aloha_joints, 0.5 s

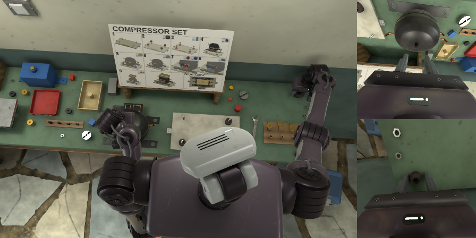R joints 41 20 9 26 -26 -69 4, 583 -436 16, 0 1 -100, 0 100 1, 44. L joints -22 -9 10 139 41 -92 -54, 360 309 211, 41 0 -91, 0 100 0, 44. Torso joints 900. Base. Camera -20 76 1339, 32 2 -95, 6 -100 0
[-0.391, -0.153, 0.181, 2.425, 0.719, -1.613, -0.951, 0.40, 0.722, 0.357, 0.165, 0.461, -0.456, -1.208, 0.063, 0.40, 0.900, 0.000, 0.000, 0.000]

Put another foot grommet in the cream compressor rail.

[-0.391, -0.153, 0.181, 2.425, 0.719, -1.613, -0.951, 0.40, 0.720, 0.355, 0.154, 0.460, -0.447, -1.201, 0.063, 0.37, 0.900, 0.000, 0.000, 0.000]
